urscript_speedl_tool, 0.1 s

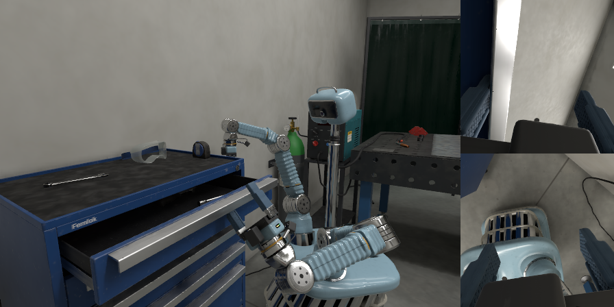R -4 350 1381, 0 100 0, -15 0 99, 94. L 19 246 666, -55 -73 41, 58 -68 -44, 94. Camera 1190, 0 19 98, 100 2 0

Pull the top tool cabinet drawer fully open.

speedl(in_tool([0.000, 0.000, 0.000, 0.00, 0.00, 0.00]), a=5) # right
rq_move(0) # right
speedl(in_tool([0.001, 0.052, -0.048, 0.00, 0.00, 0.00]), a=5) # left
rq_move(0) # left
